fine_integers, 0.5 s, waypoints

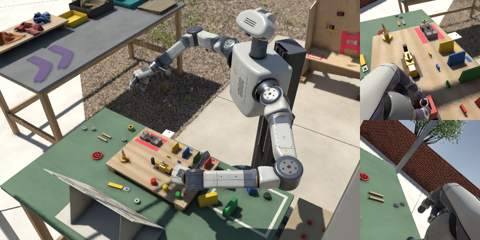R 587 -277 1007, 48 12 -87, 84 21 50, 28, tips 15 17 125, 15 77 126, 6 43 74, -10 40 66, -21 40 59. L 470 302 930, -38 -32 -87, -65 76 0, 3, tips 16 -34 124, 16 -60 125, 7 -44 66, -10 -42 59, -22 -40 53. Base. Camera 715 1161 2013, -19 -73 -65, -96 27 -3
58715,-27680,100713,17063,21753,5794,2821,1469,1689,12450,1520,7675,12577,590,4344,7442,-994,4010,6602,-2118,3956,5910,47049,30241,92990,9114,-24835,2438,259,1600,-3411,12409,1611,-5963,12546,658,-4379,6602,-965,-4179,5858,-2179,-4026,5331,0,0,0

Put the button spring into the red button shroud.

58744,-27671,100693,17066,21756,5791,2829,1466,1709,12450,1518,7634,12575,583,4364,7384,-1003,4006,6520,-2180,3964,5870,47024,30209,92834,9110,-24825,2435,976,1597,-2815,12406,1596,-6562,12557,654,-4377,6694,-973,-4147,5879,-2168,-4027,5426,-16,15,-2
